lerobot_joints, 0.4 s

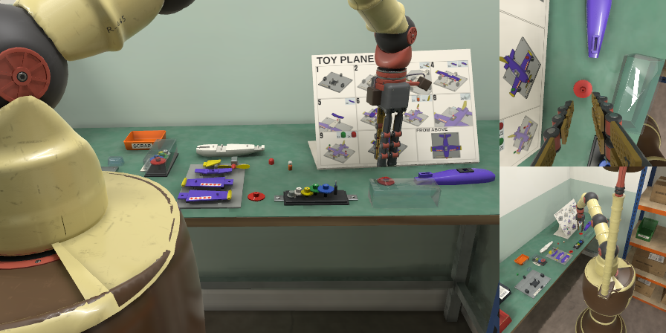R joints 50 67 -6 69 0 51 -149, 529 -585 75, -1 1 -100, -99 -16 1, 30. Torso joints 292. Camera -452 -251 525, 90 -2 -43, -3 -100 -4
{"j1.pos": 49.5, "j2.pos": 66.5, "j3.pos": -6.5, "j4.pos": 69.4, "j5.pos": -0.1, "j6.pos": 50.8, "j7.pos": -148.6, "grip.pos": 23, "t1.pos": 292.4}

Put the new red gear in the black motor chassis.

{"j1.pos": 50.1, "j2.pos": 70.7, "j3.pos": -6.2, "j4.pos": 65.0, "j5.pos": 0.1, "j6.pos": 50.4, "j7.pos": -149.2, "grip.pos": 18, "t1.pos": 292.3}
